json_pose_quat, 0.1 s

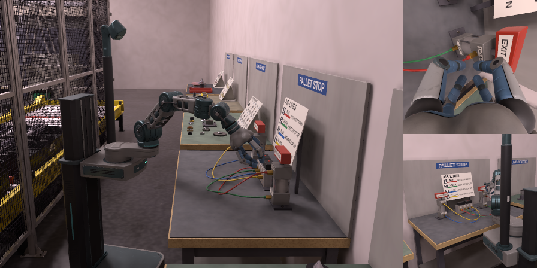R 807 -219 200, 64 0 -77, 55 -71 45, 30, tips 0 -25 158, 24 0 157, 0 24 158, -24 0 158. Base. Camera 891 -1670 670, -21 95 -24, 97 22 1
{"arm": {"position": [0.807, -0.219, 0.200], "rotation": [0.128, 0.870, 0.360, 0.312], "gripper": 0.030, "thumb": [0.000, -0.025, 0.158], "index": [0.024, 0.000, 0.157], "middle": [0.000, 0.024, 0.158], "ring": [-0.024, 0.000, 0.158]}, "base": [0.000, 0.000, 0.000]}

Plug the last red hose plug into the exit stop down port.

{"arm": {"position": [0.761, -0.230, 0.226], "rotation": [0.127, 0.870, 0.361, 0.310], "gripper": 0.071, "thumb": [0.000, -0.047, 0.158], "index": [0.047, 0.000, 0.157], "middle": [0.000, 0.047, 0.157], "ring": [-0.047, 0.000, 0.158]}}
